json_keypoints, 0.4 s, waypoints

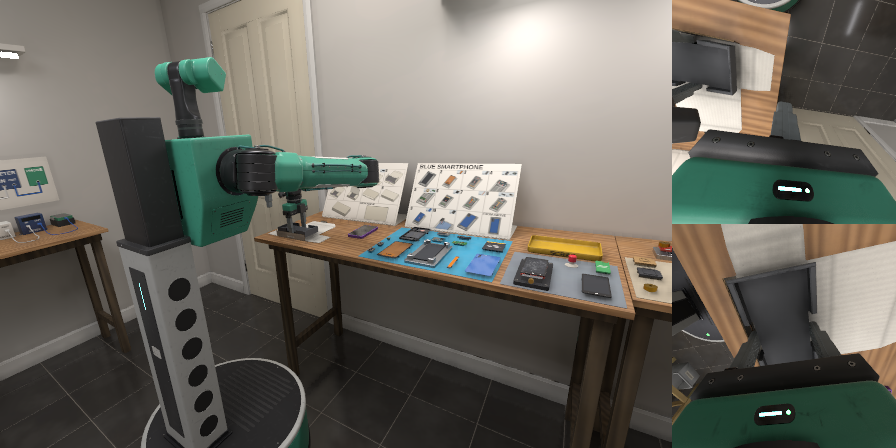R 484 10 34, 3 0 -100, 100 -1 3, 71. L 502 190 122, 0 0 -100, 1 100 0, 0. Base. Camera -536 -947 449, 77 57 -28, 57 -82 -7
{"right": {"points": [481.2, 9.9, 153.5, 438.7, 10.2, 32.4, 530.1, 9.6, 34.8]}, "left": {"points": [501.9, 189.9, 242.0, 501.9, 199.9, 122.0, 501.8, 179.9, 122.0]}, "base": [0.0, 0.0, 0.000]}

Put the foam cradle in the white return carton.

{"right": {"points": [480.8, 11.5, 140.0, 439.3, 11.9, 18.9, 528.3, 10.4, 21.1]}, "left": {"points": [501.9, 189.6, 241.9, 502.0, 200.2, 122.0, 501.8, 179.8, 121.9]}, "base": [-0.3, 0.3, 0.000]}
